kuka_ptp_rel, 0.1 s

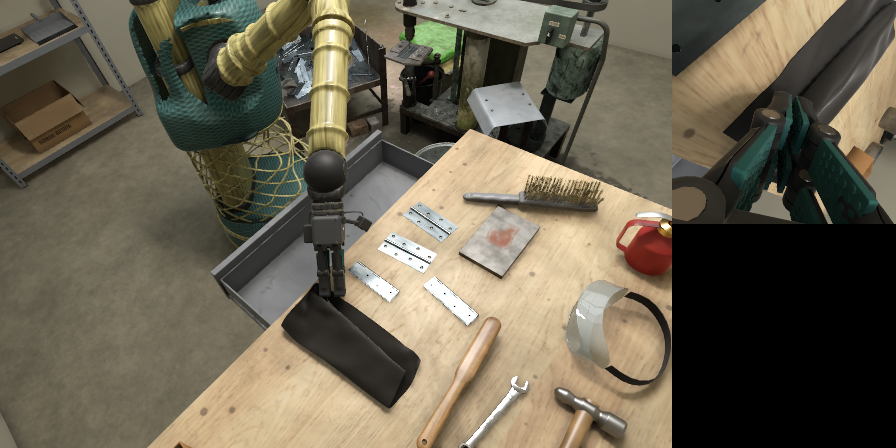R joints 131 19 -78 92 -126 22 -97, 386 -1043 939, -6 -71 -70, -6 -70 71, 2. Torso joints 408. Camera 469 -1481 1673, -7 63 -77, 99 -4 -13

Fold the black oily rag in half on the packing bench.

PTP_REL {A1 0.27, A2 0.25, A3 0.00, A4 0.03, A5 0.00, A6 -0.18, A7 -0.32}
GRIP(2.2)
